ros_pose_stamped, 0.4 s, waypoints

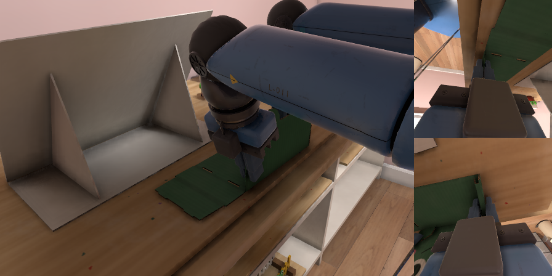R 370 -233 35, -2 -4 -100, -37 -93 5, 17. L 385 -33 49, -10 -32 -94, 95 -33 1, 7. Base. Camera 277 388 333, 36 -81 -46, -92 -38 -4
right_pose: {position: {x: 0.3700, y: -0.2330, z: 0.0352}, orientation: {x: 0.981, y: -0.190, z: -0.005, w: 0.023}}
right_gripper: {position: 0.0166}
left_pose: {position: {x: 0.3846, y: -0.0327, z: 0.0487}, orientation: {x: 0.802, y: 0.571, z: -0.138, w: 0.104}}
left_gripper: {position: 0.0065}
base: {forward: 0.0000, left: 0.0000, turn_left: 0.000}

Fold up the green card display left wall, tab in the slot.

right_pose: {position: {x: 0.3686, y: -0.2349, z: 0.0309}, orientation: {x: 0.981, y: -0.190, z: -0.007, w: 0.031}}
right_gripper: {position: 0.0092}
left_pose: {position: {x: 0.3851, y: -0.0316, z: 0.0486}, orientation: {x: 0.801, y: 0.573, z: -0.141, w: 0.102}}
left_gripper: {position: 0.0004}
base: {forward: 0.0001, left: 0.0000, turn_left: 0.000}
